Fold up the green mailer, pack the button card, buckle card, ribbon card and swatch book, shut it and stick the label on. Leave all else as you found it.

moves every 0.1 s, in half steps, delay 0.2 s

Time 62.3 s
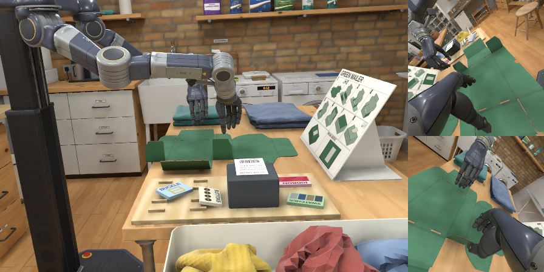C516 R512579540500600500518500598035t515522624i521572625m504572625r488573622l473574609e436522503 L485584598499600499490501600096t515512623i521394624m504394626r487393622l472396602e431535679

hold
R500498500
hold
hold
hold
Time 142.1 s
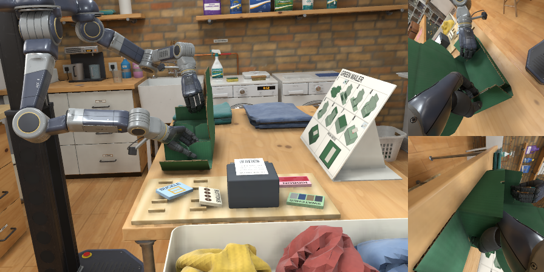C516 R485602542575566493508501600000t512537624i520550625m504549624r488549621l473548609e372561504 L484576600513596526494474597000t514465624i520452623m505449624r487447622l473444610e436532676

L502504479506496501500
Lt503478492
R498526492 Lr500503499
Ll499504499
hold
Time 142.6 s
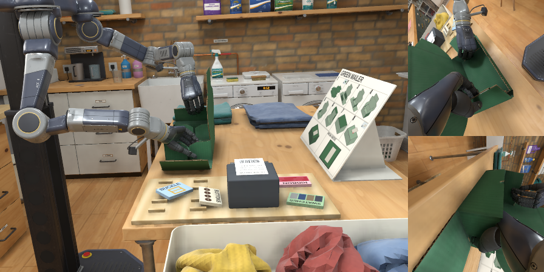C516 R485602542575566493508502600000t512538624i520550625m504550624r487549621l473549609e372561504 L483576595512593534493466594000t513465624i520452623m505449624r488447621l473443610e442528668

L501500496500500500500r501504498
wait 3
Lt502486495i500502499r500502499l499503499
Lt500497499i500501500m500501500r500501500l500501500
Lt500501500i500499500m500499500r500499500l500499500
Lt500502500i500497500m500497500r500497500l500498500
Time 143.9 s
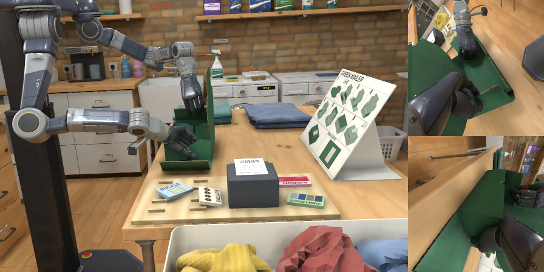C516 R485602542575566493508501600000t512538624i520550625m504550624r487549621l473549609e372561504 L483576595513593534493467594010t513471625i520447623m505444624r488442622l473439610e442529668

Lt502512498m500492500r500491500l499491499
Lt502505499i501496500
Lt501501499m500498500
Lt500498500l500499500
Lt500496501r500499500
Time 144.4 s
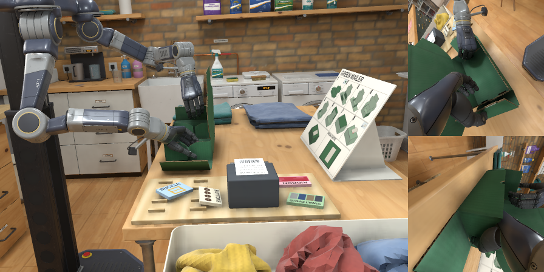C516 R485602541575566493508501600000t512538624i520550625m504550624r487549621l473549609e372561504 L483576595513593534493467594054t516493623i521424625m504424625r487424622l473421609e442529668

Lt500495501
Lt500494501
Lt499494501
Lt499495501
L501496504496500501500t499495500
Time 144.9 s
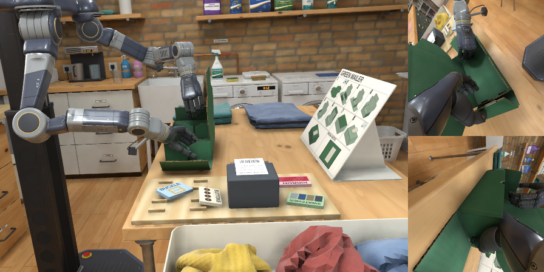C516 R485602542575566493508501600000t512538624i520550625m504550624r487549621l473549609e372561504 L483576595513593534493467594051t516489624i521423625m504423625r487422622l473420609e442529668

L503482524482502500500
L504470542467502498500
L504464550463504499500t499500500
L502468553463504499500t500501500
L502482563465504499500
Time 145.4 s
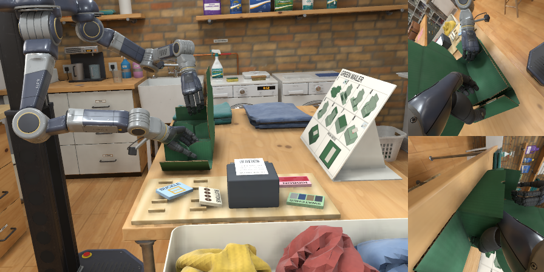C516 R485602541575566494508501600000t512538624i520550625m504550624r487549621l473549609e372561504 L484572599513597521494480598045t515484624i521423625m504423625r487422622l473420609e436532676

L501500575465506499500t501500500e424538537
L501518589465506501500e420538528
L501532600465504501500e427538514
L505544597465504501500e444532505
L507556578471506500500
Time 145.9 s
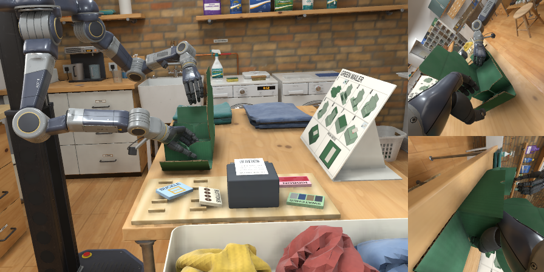C516 R485602541575566493508501600000t512538624i520550625m504550624r487549621l473549609e372561504 L484570618515598485499515599046t515484624i521423625m504423625r487422622l473420609e415543687

L514580538482504500500
L516586499490502500500
L509554472494502501500
L502518461496502499500
L502506459496500499500
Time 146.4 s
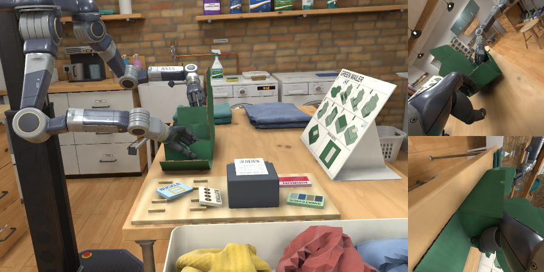C516 R485602542575566493508501600000t512538624i520550625m504550624r487549621l473549609e372561504 L486587634514591461502539592046t515484624i521423625m504423625r487422622l473420609e408550684

L500502459494500499500e502504491
L499492462490502500500
L499482462485502499500
L498478460482502500500m499499500
L498480460482504500500
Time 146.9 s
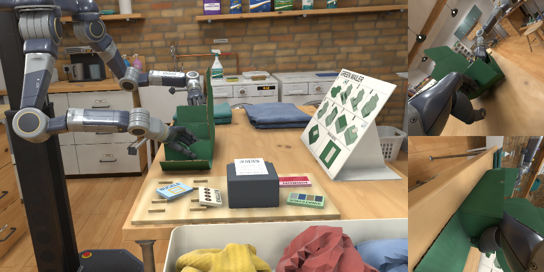C516 R485602542575566493508501600000t512538624i520550625m504550624r487549621l473549609e372561504 L486589623514588455503545589046t515484624i521423625m504423625r487422622l473420609e409552680

L499488462484504499500
L499494462486502501500
L499494462486502501500i500498500
L499498464485502499500
L499508465490502500500
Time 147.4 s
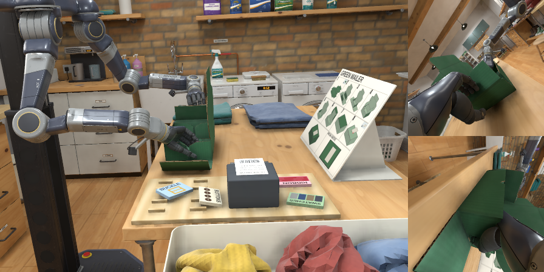C516 R485602541575566493508501600000t512538624i520550625m504550624r487549621l473549609e372561504 L486584613513579440506559580046t515484624i521424625m503422625r487422622l473420609e410554676

L502516467494504501500
L502520467498506498500i500498501
L499518465500506498500i500498501
L499512462508504500500e514494497
L499508462520504500500i500499500
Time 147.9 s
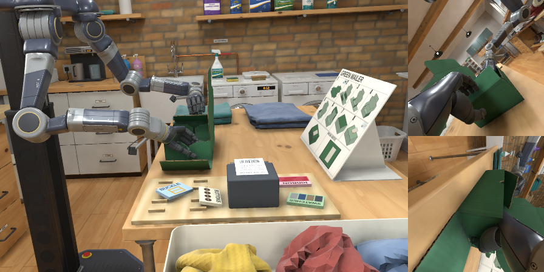C516 R485602542575566493508501600000t512538624i520550625m504550624r487549621l473549609e372561504 L486586604511573433509566574046t515484624i521423625m503422625r487422622l473420609e413555671

L499506474526502499500
L499508484530500498500i500501500
L502508489532498498500m501501500
L502508489530498498500i500502500
L502510487530498498500
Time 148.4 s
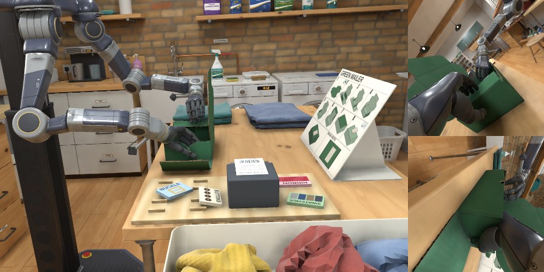C516 R485602542575566493508501600000t512538624i520550625m504550624r487549621l473549609e372561504 L485588597510584447512552584047t515484624i521421626m503422625r487422622l473420609e416553672

L500512488530498498500i500502500
L500512490530498496500m500500501
L500510490527496495500e520480510
L500510490526496495500
L500512492527496495500i500502499
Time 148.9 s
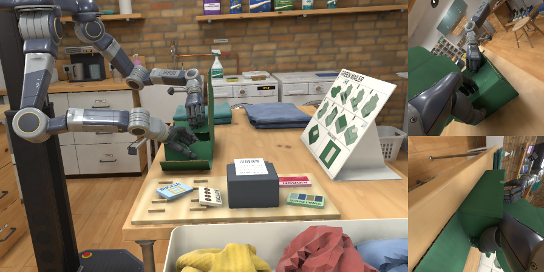C516 R485602542575566493508501600000t512538624i520550625m504550624r487549621l473549609e372561504 L485591596512595473511526596046t515484624i521422626m504423625r487422622l473420609e420549674

L500514492527496495500m500500499
L500512492524496495500i500501500
L501506494
L502502498504498499500
hold
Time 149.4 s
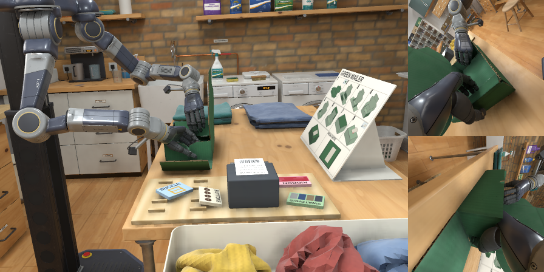C516 R485602542575566493508501600000t512538624i520550625m504550624r487549621l473549609e372561504 L485594595518598497507501600046t515484624i521423625m504423625r487422622l473420609e426544675

hold
Rt506526489i499483493 L503508504501500496500t500494500i500501500m500505500r500506500l500506500
Rt506521492i500486494m500496498r501498499 L505514507500502492500t500499500m500501500
Rt505517494i499488495m500498499 L508518509500502490500t500496500i500503500r500504500
Rt505515495i500490496r500499500 L508518511500500488500t500495499i500504500
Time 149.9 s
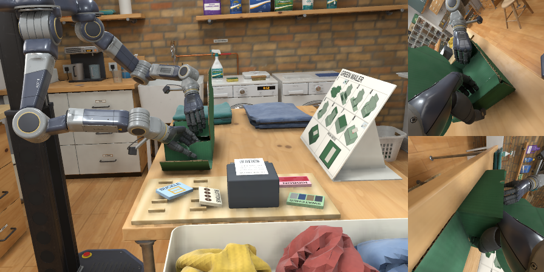C516 R485602541575566493508501600000t512537624i520550625m504550624r487549621l473549609e372561504 L486595596519598499507500600045t516483624i521422625m504423625r487424622l473422609e426544675

Rt505514496i502492497m501499500 L505514507497500482500t500494499i500506500m500502500r500501500l500501500
Rt505513496 L503512504494500479500t500495499r500502500l500502500
Rt504512497i500494498 L502510502494502479500i500506499m500503500r500503500l500502500
Rt504512497 L502508502493502477500t500498500l500502500
R501524494499496494500t504511497i499495498 L500508502493502477500
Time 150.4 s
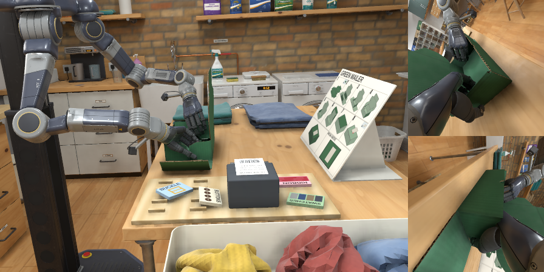C516 R485602541574566493508501600000t512535624i521548625m505549624r488549621l473548609e372561504 L487598597533594496508502600036t516476623i521424626m504425625r487428622l473427609e419549676

Rm499500500 L498508502493504475500t500499500e456520505
R501522494500496492500 L498508502493504475500t500497500i499507500m500502500r500501500l500501500
Rt503511497 L498506502495504474500l500502500
R503520493500496490500 L498506502495502474500r500501500
R503520493500494488500 L498506502495502476500i500506499
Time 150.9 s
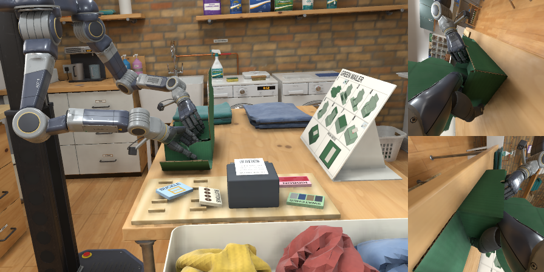C516 R485602541575565493508502600000t513534625i521548625m504549624r488548621l473548609e372561505 L487599597553584487512507599032t516473623i521425625m504427625r488431622l473429609e406555677

Rt503510497 L500504502497502486500
hold
R503522493505498493500 L504504501t500497500i500508499m500503500r500502500l500502500
Lt500497499r500503500
Lt500494498i500510498
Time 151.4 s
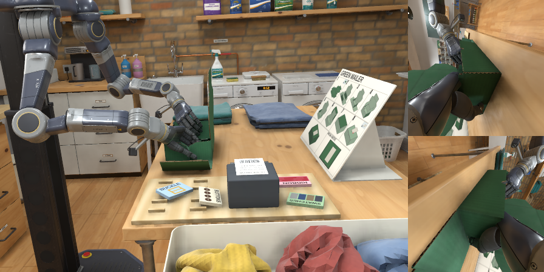C516 R485602541577563492507504600000t515534625i521548625m504549624r488548621l473548609e372561505 L487599598566574483515509598029t516471623i521426625m504429625r488432622l473430609e398559676

R501524496 L505502505t501487496i500513498m500504499
L506502509t501487496i500513497
L505500513t501486496i500515497m500505498r500501500l500502500
L505500513t501487496i499516496m500506498r500502500
L508500511t501487496i499517496m500507498l500502500
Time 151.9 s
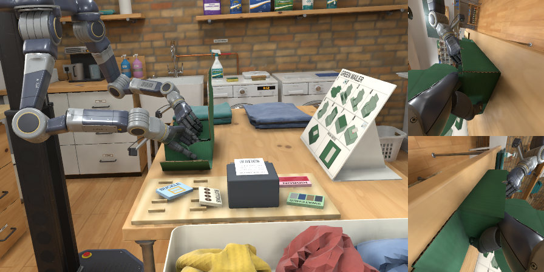C516 R485601541577563492507504600000t516534625i521548625m504549624r488548621l473548609e372561505 L487599598565574483515509598023t516467622i521428626m504431625r488435621l473432609e398558676

Lt501486495i499519496m500508498r500502500
Lt501485495l500501500
Lt501483494i499519495m500508498r500502500l500502500
Lt501481493i499519494m500508497r500503500
L508500509t502480492i499520494m500509497r500505498l500502500
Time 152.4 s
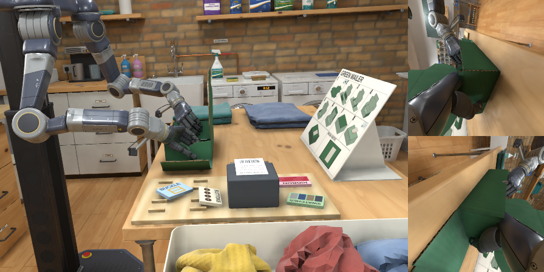C516 R485601541578562492506505600000t516534625i521548625m504549624r488548621l473548609e372561505 L486599599565574484515509598018t516465622i521430626m504433625r488436622l473434609e397558676

Lt502479492i499521494m500509497
Lt502479491m500509497r501505498
Lt502477490i499521493m500509497r501504499l499501500
Lt502476489i499521493m500510497l499502500
Lt502475489i499522493
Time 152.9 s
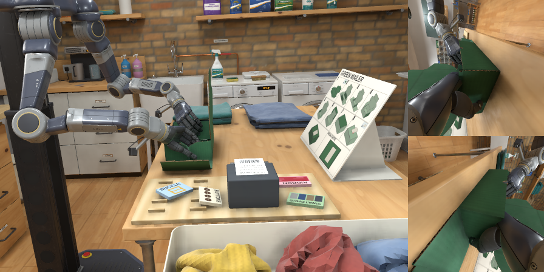C516 R485601541578562492506506600000t516534625i521548625m504549624r488548621l473548609e372561505 L486599599565574484515508599015t516464622i521432626m504435625r487438621l473437609e397558676

Lt503474488i498522492m501510496
hold
hold
hold
L507500505t501482493i501514496m500507498r500503499l500501500
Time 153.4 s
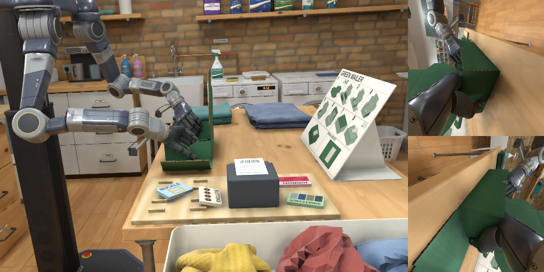C516 R485601541578562492506506600000t516534625i521548625m504549624r488548621l473548609e372561505 L487599599565574484515508599013t516463622i520434625m504436625r488439621l472439609e397558676

L507500503t500496499i500503500m500502500r500501500l500501500
L506500499t500501500i500499500m500499500r500499500l500499500
L505502497t500502500i499498500m500498500r500497500l500496500
L505502495t500502499i500498499m500498499
L503502493r500498500
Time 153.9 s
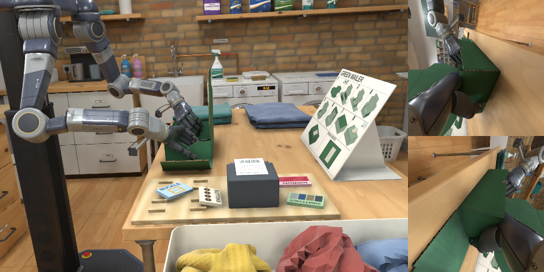C516 R485601541577563492507505600000t516534625i521548625m504549624r488548621l473548609e372561505 L487599599565574484515508599017t517465623i520432626m504434626r488437622l472439609e397558676

hold
hold
Lt499502501i501501500l500498500
Lt499495500i501505499m500502500
Lt500487497i500509498m500504499
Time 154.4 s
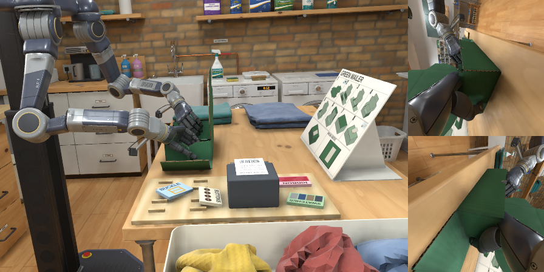C516 R485602541577563492508503600000t515534624i520548625m504549624r488548621l473548609e372561505 L487599598565574484515509598022t517468622i520429625m504433625r488435622l472435609e398559676

Lt501485495i500510498m500504499
L501502496t501489497i500507499r500501500l500501500
Lt500496499i500503500m500501500r500502500
L501506496t500498500i500501500
L501512496t500499500m500499500
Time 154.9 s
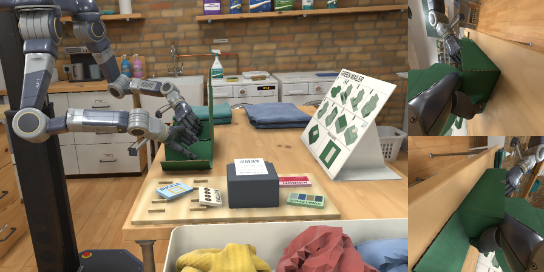C516 R485602541577564492508502600000t515534624i520548625m504549624r488548621l473548609e372561505 L487599598565574484515509599017t516466623i521433625m504435624r488436622l472434609e398558676

L501518496t500501500i500499500
L502522498
L502526498t501501500
L504530497t500501501m500500501
L504534499
